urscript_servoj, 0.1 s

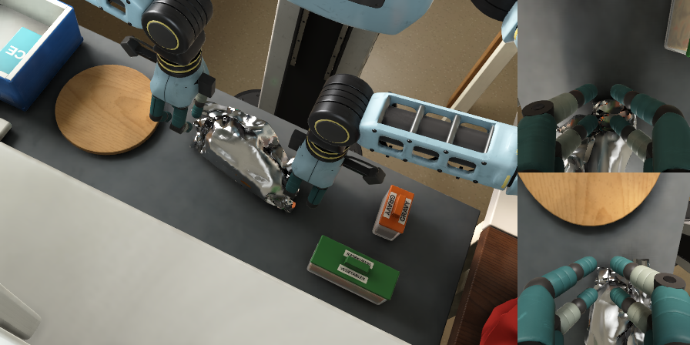R joints 86 47 -95 134 -97 86 89, 320 -116 81, 0 0 -100, -100 3 0, 12, tips 19 -14 131, 19 14 131, -19 14 131, -19 -14 131. L joints 92 44 -108 132 -100 77 88, 321 111 46, 0 0 -100, 100 -3 0, 12, tips 18 14 131, 19 -14 131, -19 -14 131, -19 14 131. Torso joints 654. Base. Camera 721 120 834, -43 -10 -90, -42 90 11
servoj([1.5068, 0.8230, -1.6622, 2.3454, -1.7003, 1.5006, 1.5581]) # right
rq_move(228) # right
set_thumb([0.019, -0.014, 0.131]) # right
set_index([0.019, 0.014, 0.131]) # right
set_middle([-0.019, 0.014, 0.131]) # right
set_ring([-0.019, -0.014, 0.131]) # right
servoj([1.6039, 0.7604, -1.8772, 2.3018, -1.7455, 1.3452, 1.5325]) # left
rq_move(228) # left
set_thumb([0.018, 0.014, 0.131]) # left
set_index([0.019, -0.014, 0.131]) # left
set_middle([-0.019, -0.014, 0.131]) # left
set_ring([-0.019, 0.014, 0.131]) # left
set_torso([0.654])
set_base([0.000, 0.000, 0.0000])

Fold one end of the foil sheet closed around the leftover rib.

servoj([1.5142, 0.8153, -1.6530, 2.3444, -1.6856, 1.5085, 1.5636]) # right
rq_move(214) # right
set_thumb([0.019, -0.020, 0.131]) # right
set_index([0.019, 0.020, 0.131]) # right
set_middle([-0.019, 0.020, 0.131]) # right
set_ring([-0.019, -0.020, 0.131]) # right
rq_move(227) # left
set_thumb([0.018, 0.014, 0.132]) # left
set_base([0.000, 0.000, -0.0002])
